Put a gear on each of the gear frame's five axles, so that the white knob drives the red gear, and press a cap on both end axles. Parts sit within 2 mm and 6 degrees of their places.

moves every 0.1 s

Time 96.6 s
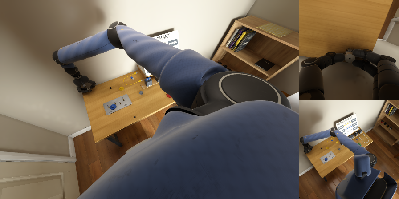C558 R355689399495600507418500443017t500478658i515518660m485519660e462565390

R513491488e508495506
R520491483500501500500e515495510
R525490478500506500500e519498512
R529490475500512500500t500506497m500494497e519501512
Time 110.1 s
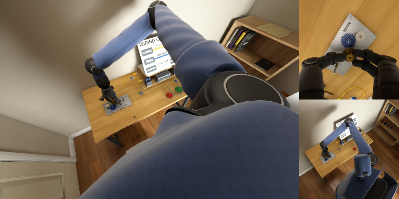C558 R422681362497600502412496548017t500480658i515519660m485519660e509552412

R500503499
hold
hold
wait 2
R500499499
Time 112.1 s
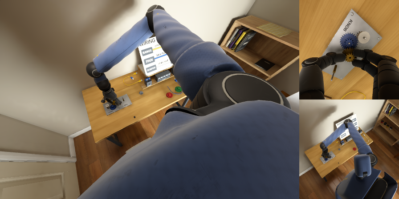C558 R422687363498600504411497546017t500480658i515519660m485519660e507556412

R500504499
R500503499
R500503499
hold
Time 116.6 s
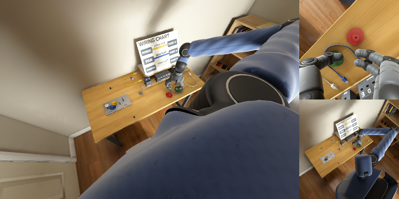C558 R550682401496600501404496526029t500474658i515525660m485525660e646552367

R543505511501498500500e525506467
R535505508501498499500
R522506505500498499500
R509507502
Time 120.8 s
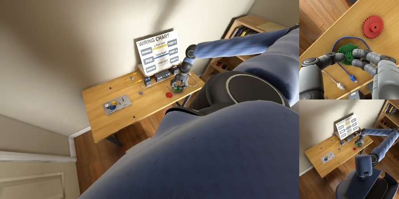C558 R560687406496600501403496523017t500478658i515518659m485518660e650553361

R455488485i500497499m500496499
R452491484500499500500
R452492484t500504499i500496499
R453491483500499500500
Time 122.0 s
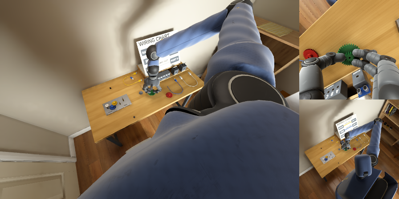C558 R499677385497600501402497517017t500479658i515518660m485518660e598548403

R453492483e451497521
R453492484500499500500e447497519
R452492484500498500500e447499516
R452492484500498501500e448498513
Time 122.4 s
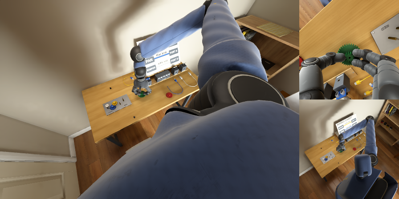C558 R478675378497600500401497515017t500479658i515518660m485518660e573546412

R453492483500498501500e449497510
R453492483e446499508
R452492483500499500500e446500506
R452493484500498501500e449497503
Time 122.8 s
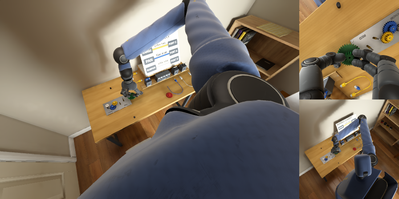C558 R457673370497600500401497513017t500479658i515518660m485518660e547546416

R453495483
R454498484500499501500
R456501485500498500500
R470511489
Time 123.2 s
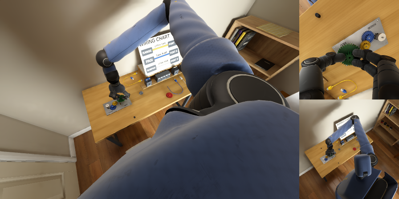C558 R437672363497600500401497510017t500479658i515518660m485518660e525546415

R486519494501499501500e484511499
R497516498
R501508499500499501500
R501503499
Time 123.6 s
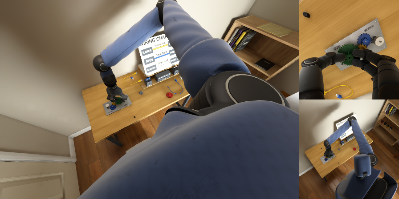C558 R434678362497600500400497509017t500479658i515518660m485518660e520548415

hold
hold
hold
hold
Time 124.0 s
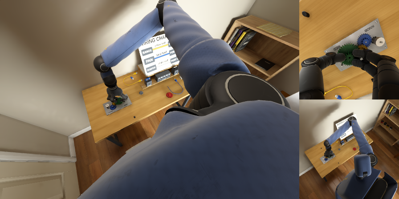C558 R434679362496600500400496508017t500479658i515518660m485518660e520549415

hold
hold
Rm500495497
hold
R500500499500498500500
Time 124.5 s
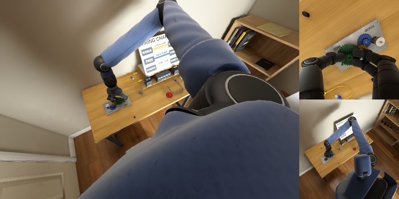C558 R434679362496600500400496508017t500479658i515518660m485518660e520549415

R500502499500497500500
R500503499500498500500
R500504499
R500504498
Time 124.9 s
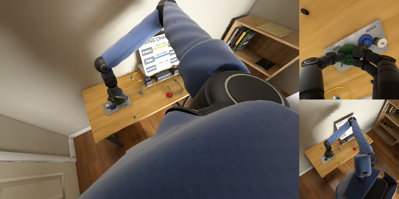C558 R434680363496600500400496505017t500479658i515518660m485518660e520550415

R500503498
R500503499
R500504499
R500504499
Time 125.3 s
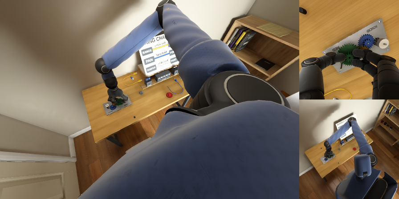C558 R433683363496600500400496505017t500479658i515518660m485518660e520552415

R500504499
R500504499
R500503498
R500503498
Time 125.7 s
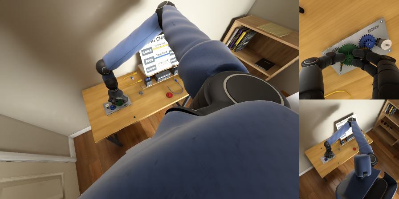C558 R433685362496600500400496506017t500479658i515518660m485518660e520553414

R500503499
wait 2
R500499499
hold
Rt500503499i500497499m500497499
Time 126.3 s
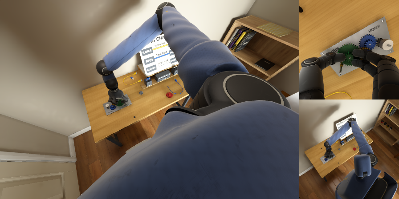C558 R433686363496600500400496505017t500479658i515518660m485518660e519554414

Rt500501500i500499500m500499500
Rt500499500i500501500m500501500
Rt500498500i500502500m500502500
R500499498t500496500i500504500m500504500
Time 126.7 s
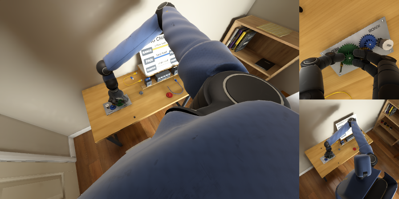C558 R433686363496600500400496505019t500477659i515519660m485519660e520554414

Rt500495500i500505499m500505499
Ri500505500m500505500
Rt500498500
Ri500502500
hold
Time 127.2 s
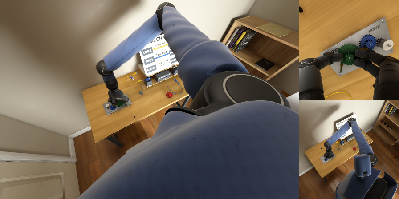C558 R433686362496600500400496505029t500473659i515524660m485525660e519554414

hold
hold
R500489499t500502500m500499500
R501479499i500499500
R507471501
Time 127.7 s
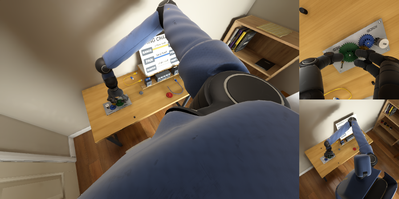C558 R434680363496600500400496505028t500474659i515525660m485524660e521552415

R516469503e521480503
R532478505e535484503
R544490508500501499500e550493503
R549499510499502499500e556501502
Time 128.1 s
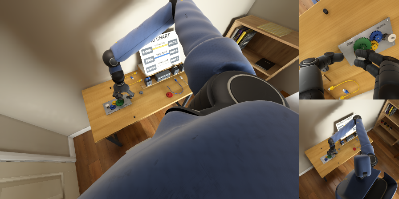C558 R447672366496600500400496506027t500475659i515524660m485524660e536544416

R550503511500503499500e556504499
R549505510500503500500e556503497
R549506509500503499500
R549503510500503499500
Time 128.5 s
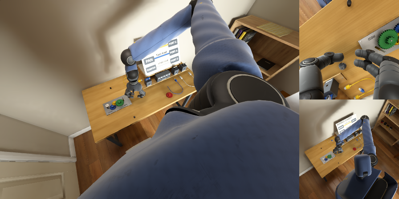C558 R468675371496600500401496510027t500475659i515524660m485524660e560546415

R549504509500503500500
R549505510500503500500e562504484
R549504510500503499500e559503482
R549504510500503499500e559503478
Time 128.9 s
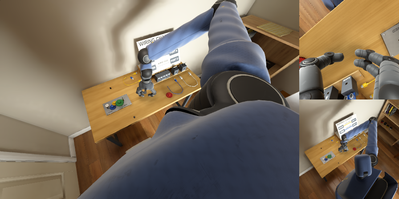C558 R492678377496600500401496515027t500475659i515524660m485524660e586548408

R549505510500503500500e561504473
R549505510501504500500e560504470
R549504509501503499500e556507468
R549504509500503499500e554504466
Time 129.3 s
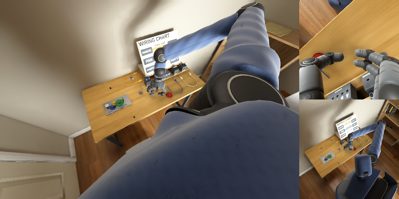C558 R511680382496600501402496520027t500475659i515524660m485524660e612550396

R549506509500503499500e552504464
R549505510500503500500
R548505510500503500500
R541505509501503499500
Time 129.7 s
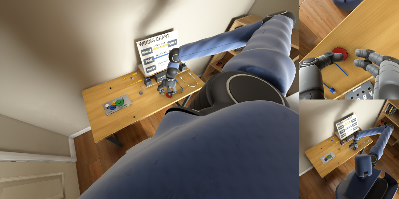C558 R535684388496600500403496525027t500475659i515524660m485524660e634552379

R532505507501503499500
R520507504
R509508501500502500500
R502504499
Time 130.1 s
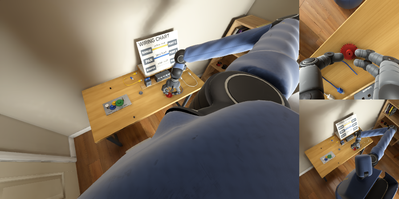C558 R543688390496600500404496528027t500475659i515524660m485524660e641553373

hold
hold
hold
hold
R500499499
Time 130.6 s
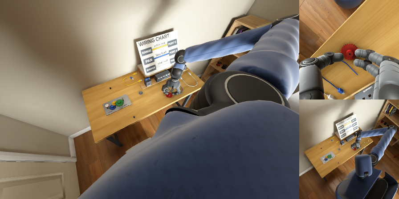C558 R543688390496600501404496528027t500475659i515524660m485524660e641553372

hold
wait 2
R500503499
R500509500
R500511500
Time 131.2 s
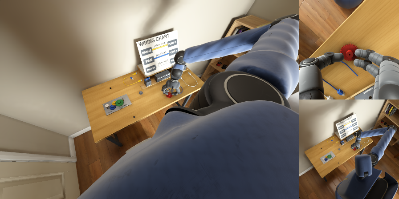C558 R543690390496600501404496528027t500475659i515524660m485524660e640553374

R500510499
R500508498501500500500
R500505498
R500502499
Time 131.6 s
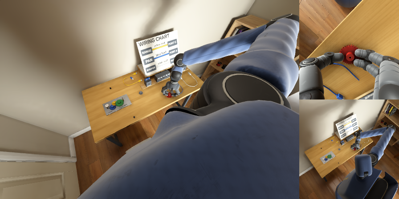C558 R543694390497600501404497528027t500475659i515524660m485524660e638553375

hold
hold
Rt500503500i500496500m500496500
Rt500504500i500495500m500495500
Ri500495500m500495500
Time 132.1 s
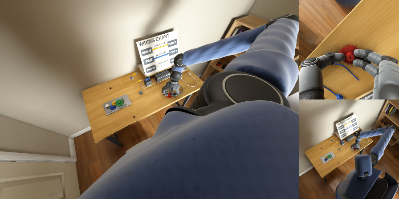C558 R543694390497600501404497528020t500478658i515521660m485521660e638553375

Rt500503501i500495500m500495500
Rt500502501i500495500m500495500
R499499498t500503501i500495500m500495500
Rt500503500i500501500m500495500
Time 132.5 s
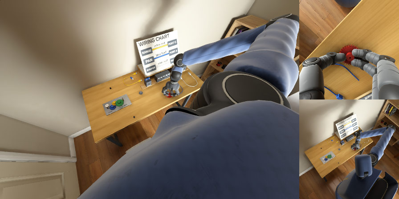C558 R543694390497600501404497528013t500481659i515516660m485516661e638553375

Rt500504500i500501500m500500499
Rt500500499i500499499m500499499
Rt500501499i500496499m500497498
Rt500502498i500494498m500494498
Rm500495498
Rt500504498m500495498
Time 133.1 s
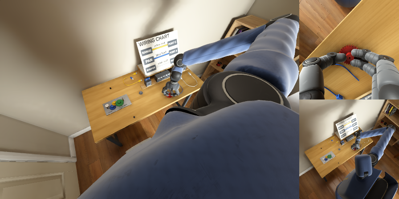C558 R543694390497600501404496528011t500481658i515515660m485515660e638553375

hold
hold
R495495498
R487491497
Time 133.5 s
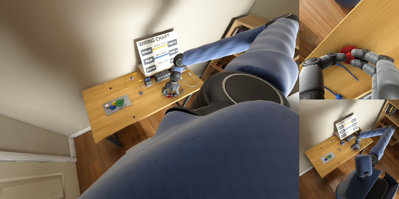C558 R541693390497600501404496528010t500482658i515515660m485514660e638553376

R476489495
R465489493
R457488492500501499500
R452487491500502500500
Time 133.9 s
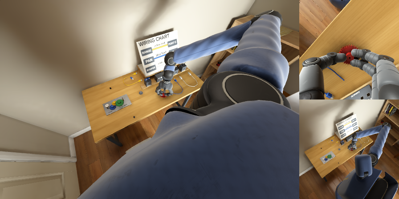C558 R528689387497600501404497529010t500482658i515515660m485514660e626553386

R450487490500503500500
R449487490500504500500
R450487491500504500500e449496530
R450486491500504500500
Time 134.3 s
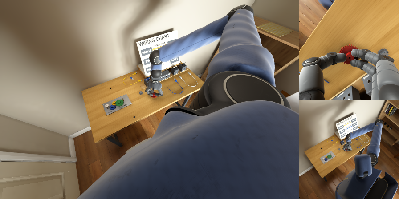C558 R503683383497600501406497534010t500482658i515514660m485514660e605553400

R449486490500504500500
R449487489500504500500
R450487490500504500500e448497519
R450487491500504501500e448494515
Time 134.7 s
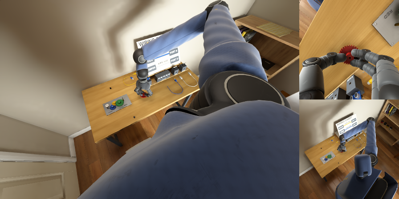C558 R484679379497600501408497540010t500482658i515514660m485514660e580552410

R449487491500504501500e448494513
R450487490500504500500
R450487491501504500500
R449487490501504500500
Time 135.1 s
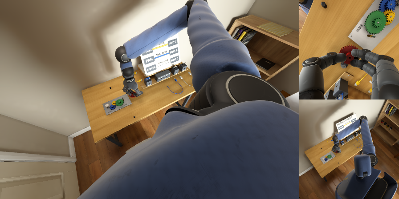C558 R459672374497600502411497546010t500482658i515514660m485514660e555548415

R450489490500504500500e449496504
R453492491500504501500e453495502
R463500492500504501500e465501500
R477507494500504501500e476509500
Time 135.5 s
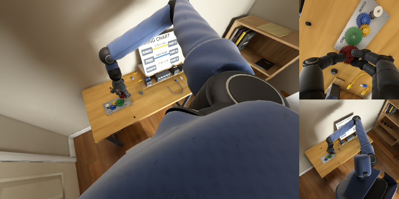C558 R441672371498600502414497552010t500482658i515515660m485514660e534547416

R489508497500503501500
R497506499
hold
R500499498501501500500
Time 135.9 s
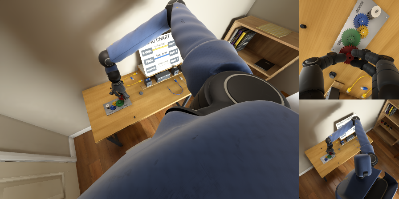C558 R440676371497600501416497553010t500482658i515514660m485514660e531551416

hold
hold
R500499499
hold
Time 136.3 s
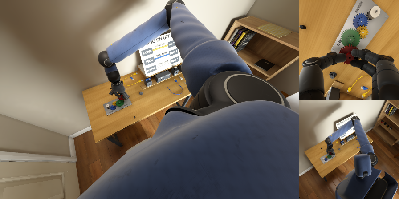C558 R440676371497600502416497554010t500482658i515514660m485514660e530551416

hold
hold
hold
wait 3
R500500499500499500500
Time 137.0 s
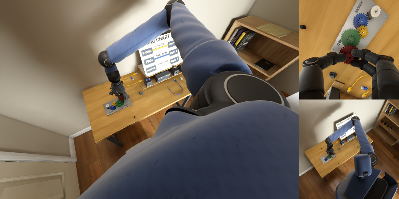C558 R440676371497600502416497554010t500482658i515514660m485514660e530551416

R500502500499497500500
R500503500499497500500
R500503499
R499503499
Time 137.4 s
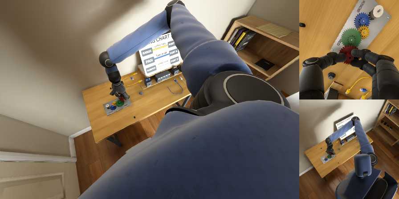C558 R440678371497600501414497551010t500482658i515514660m485514660e531552416

R499504499
R500504498
R500504498
R500504499
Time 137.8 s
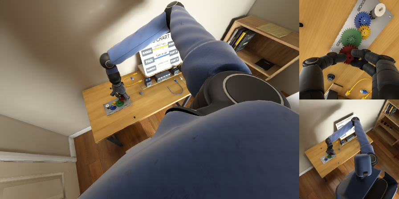C558 R439680371497600501414497551010t500482657i515514659m485514660e530554416

R500504498t500503499
R500504498t500502500i500498500m500497499
R500504498
R500504498
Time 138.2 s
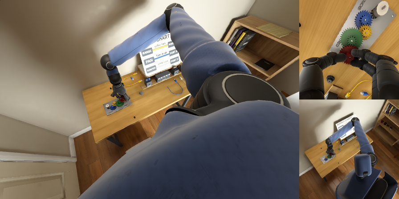C558 R439683371497600501414497552011t500481658i515514660m485514660e530555415

R500504499t500503499i500498499
R500504499m500496498
R500504498
R500503498t500504499i500497499
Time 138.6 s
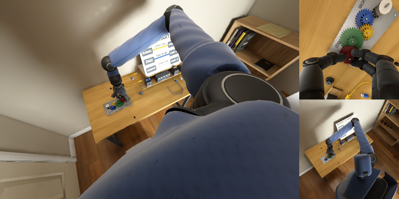C558 R440685371497600501414497551010t500481658i515514660m485514660e530557415

hold
Rt500503499
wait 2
Rt500502499i500498499m500498499
Rt500501500i500499500m500499500
Rt500498500i500502500m500502500
Rt500497500i500503500m500503500
Rt500495500i500505500m500504500
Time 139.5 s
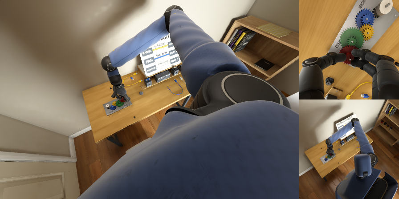C558 R440685371497600501414497551013t500480658i515516660m485516660e530557415

Rt500492500i500509500m500509500
Rt500492501i500510500m500509500
Rt500493501m500509500
Ri500505500
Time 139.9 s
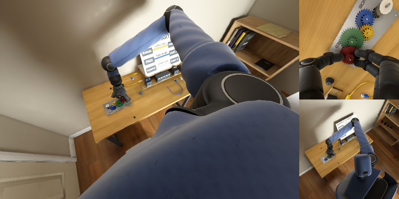C558 R440685371497600501414497551030t500473658i515525660m485525660e530557415

Ri500503500m500502500
Ri500501500m500499500
Rt500502500i500499500m500498500
Rt500504500m500499500
Rt500506498i500497499m500498499
